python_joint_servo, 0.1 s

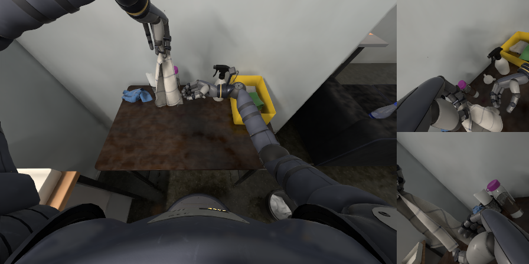R joints 40 8 -24 68 100 -68 11, 571 50 900, -52 84 -13, 85 53 1, 28, tips 15 25 124, 21 69 125, 4 68 125, -12 69 122, -28 71 109. L joints 111 38 -86 102 79 -81 56, 561 109 1080, 0 0 -100, -99 17 0, 0, tips 16 -43 122, 21 -57 124, 4 -57 125, -12 -53 122, -28 -55 110. Torso joints 604. Base. Head 0 57. Camera 120 0 1301, 54 0 -84, 0 -100 0
right.servo_j([0.691, 0.143, -0.418, 1.188, 1.741, -1.183, 0.192])
right.gripper.move(0.028)
right.move_thumb(0.015, 0.025, 0.124)
right.move_index(0.021, 0.069, 0.125)
right.move_middle(0.004, 0.068, 0.125)
right.move_ring(-0.012, 0.069, 0.122)
right.move_little(-0.028, 0.071, 0.109)
left.servo_j([1.933, 0.661, -1.505, 1.778, 1.386, -1.420, 0.975])
left.gripper.move(0.000)
left.move_thumb(0.016, -0.043, 0.122)
left.move_index(0.021, -0.057, 0.124)
left.move_middle(0.004, -0.057, 0.125)
left.move_ring(-0.012, -0.053, 0.122)
left.move_little(-0.028, -0.055, 0.110)
torso.move(0.604)
base.move(0.000, 0.000, 0.000)
head.move(0.002, 1.001)

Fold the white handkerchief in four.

right.servo_j([0.670, 0.130, -0.432, 1.220, 1.720, -1.157, 0.209])
right.move_ring(-0.013, 0.069, 0.122)
left.move_thumb(0.016, -0.049, 0.120)
left.move_index(0.021, -0.052, 0.123)
left.move_middle(0.004, -0.055, 0.124)
